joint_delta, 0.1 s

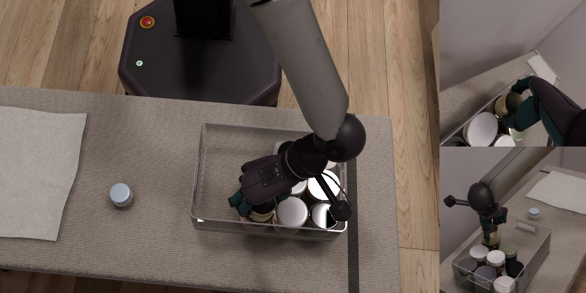R joints -22 61 16 74 124 -68 -47, 585 194 604, 0 0 -100, 36 -93 0, 47, tips 16 14 124, 24 76 125, 7 75 125, -10 43 56, -22 42 51. Torso joints 462. Camera 822 147 1432, -38 -5 -92, -10 100 -1

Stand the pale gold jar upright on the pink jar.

R499506498498499503503485t501521496i499489498m500489497r500500500l501499501
